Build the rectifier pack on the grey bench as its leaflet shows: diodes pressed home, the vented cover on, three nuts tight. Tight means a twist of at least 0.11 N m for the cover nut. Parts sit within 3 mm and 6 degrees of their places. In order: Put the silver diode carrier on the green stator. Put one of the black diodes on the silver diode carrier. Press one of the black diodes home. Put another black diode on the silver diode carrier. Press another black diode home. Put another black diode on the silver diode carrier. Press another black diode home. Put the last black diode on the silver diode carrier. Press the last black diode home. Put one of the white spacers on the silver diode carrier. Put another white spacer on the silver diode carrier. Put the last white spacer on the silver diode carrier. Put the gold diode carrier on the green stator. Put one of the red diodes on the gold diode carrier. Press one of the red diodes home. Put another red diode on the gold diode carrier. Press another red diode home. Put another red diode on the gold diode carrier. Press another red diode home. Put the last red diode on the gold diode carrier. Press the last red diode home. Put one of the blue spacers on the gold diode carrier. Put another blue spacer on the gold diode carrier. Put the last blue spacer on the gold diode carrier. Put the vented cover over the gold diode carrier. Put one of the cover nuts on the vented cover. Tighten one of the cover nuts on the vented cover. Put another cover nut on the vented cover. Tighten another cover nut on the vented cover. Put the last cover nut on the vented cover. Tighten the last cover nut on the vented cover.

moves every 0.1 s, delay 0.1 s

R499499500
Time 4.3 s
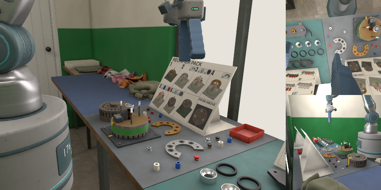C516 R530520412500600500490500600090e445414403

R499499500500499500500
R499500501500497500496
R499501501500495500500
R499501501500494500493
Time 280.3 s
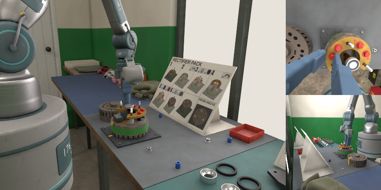C516 R484573472502600491522490403020e450426443

R501491500
R502488502501499500500
R507487505501497500500
R512488509501496500500
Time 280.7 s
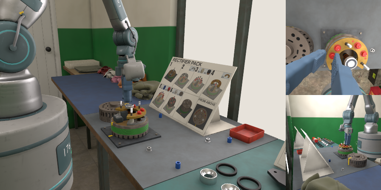C516 R485569473503600491524491403020e449425441

R517490514501496500500
R521491517501496500500
R526492520502496501500
R530495522502495501500
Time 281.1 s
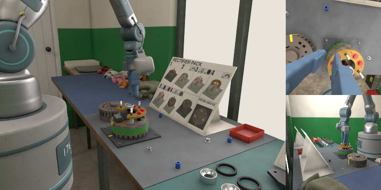C516 R494565479503600493530492405020e450426442

R533502525502494500500
R534509528502494500500
R534517527502495500500
R532522524503495500500
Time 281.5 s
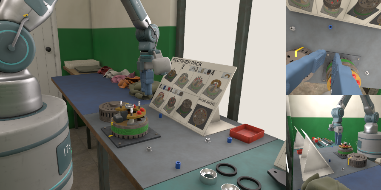C516 R508568491502600495538495407020e458433447

R527526521503495500500
R522528518502495500500
R516528513502495500500
R511527508502496499500
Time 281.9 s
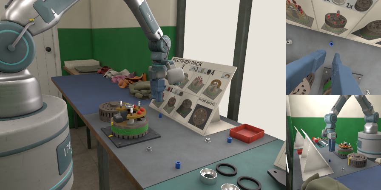C516 R520580499500600498544498410020e468446454

R505523503502496499500
R502520501502497500500
R501516500502498500500
R500513499
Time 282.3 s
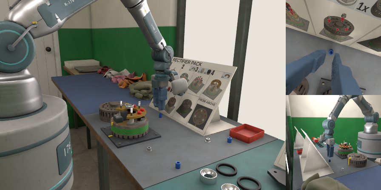C516 R522590501500600500549500413020e473455457

R499506500
hold
R499498499
hold
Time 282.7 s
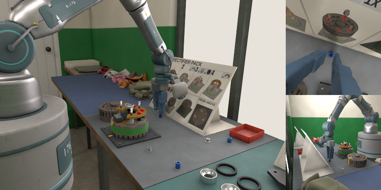C516 R522592502500600501549500413020e474457458

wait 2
R499500499
R499502499
R499504500499499500500
R499506500
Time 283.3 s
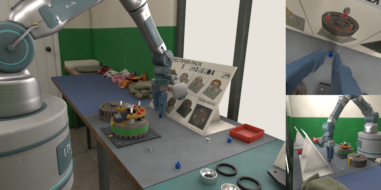C516 R522593501500600500549500413020e475458458

R499507499500500500500
R499507498
R499507498
R499505500
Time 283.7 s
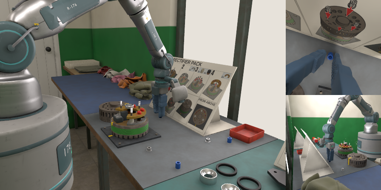C516 R522597501500600500550500413020e475460459

R499503500
R499502499
R499501499
R499500499
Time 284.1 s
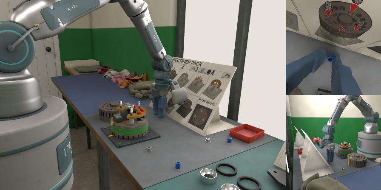C516 R522599502500600500550500413020e476462460

hold
R499499499
hold
hold
R499498499500500500496
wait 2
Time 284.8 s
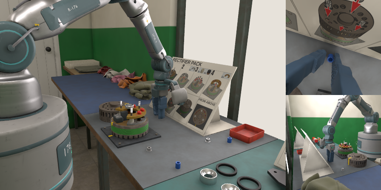C516 R522599502500600500550500413020e476462460

hold
R500499499500500500495
hold
hold
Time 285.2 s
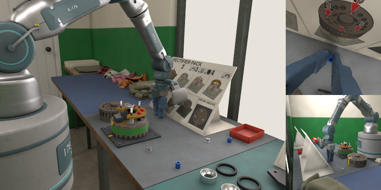C516 R522599502500600500550500413014e476462460

hold
R499499499500500500496
R499499499500500500505
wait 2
R498494499
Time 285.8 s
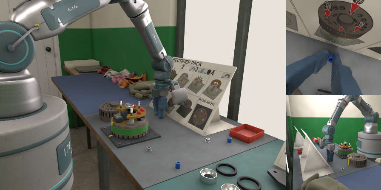C516 R522599502500600500550500413013e476462460

R498488499
R499483499
R499481498
R498478497500499500500
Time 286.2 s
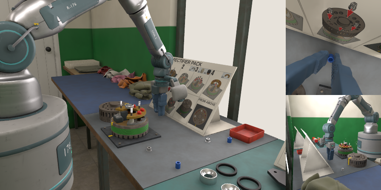C516 R522595502500600500550500413013e475459459

R495475496
R491471493
R487469489
R482469484500499500500
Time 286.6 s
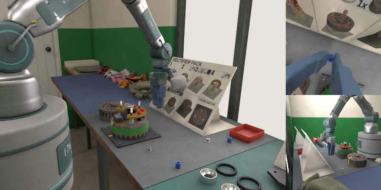C516 R519584500500600500551500414013e471451456

R477469480
R473470478499499500500
R470471476
R468475474499499500500
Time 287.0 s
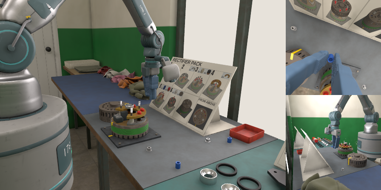C516 R509571492501600500552499414013e463438449

R468478472
R467484472
R467490473499499501500
R468494475
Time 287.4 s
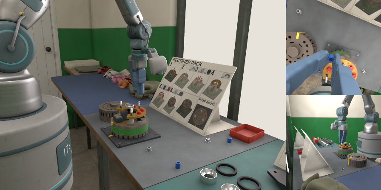C516 R496564480502600500552499415013e452426440

R471497477
R475499480500499500500
R479501483
R482502486
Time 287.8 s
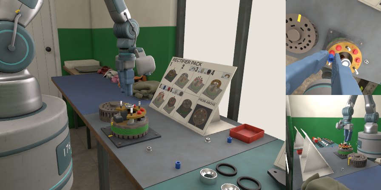C516 R484563472502600499554499416013e445421435

R485503488
R489505490
R493506493
R496504496
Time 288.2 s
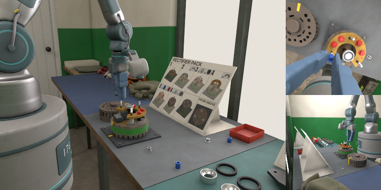C516 R479565467501600499554499416013e443419433

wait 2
R499499499
R499500499
R500501499499499499500
hold
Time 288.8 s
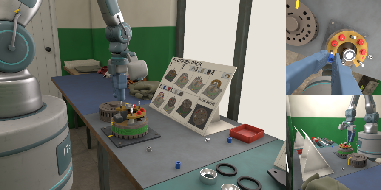C516 R478566467501600499554499416013e444420434

R500500499
R500500499
hold
hold
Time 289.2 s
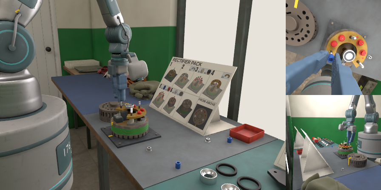C516 R479567467502600498554497416013e444420435

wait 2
R499499499500501500500
R499500499
R499501499
R499501499
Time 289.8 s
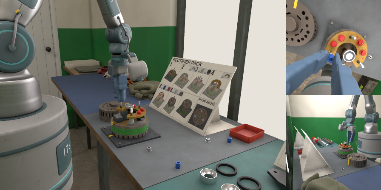C516 R479567467502600498554497416013e444420435

hold
R499500499
R499501499
R499502499
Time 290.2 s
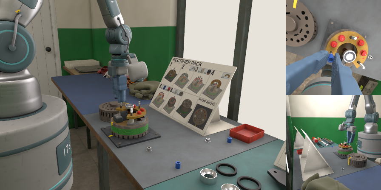C516 R479568467502600498554497416013e445420435

R499502498
R499503498
R499503499
R499503499
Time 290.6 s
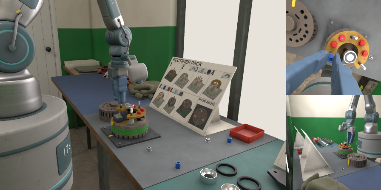C516 R479569467502600498554497416013e446421436

R499503499500500500500
R499503499
R499503499
R499503499
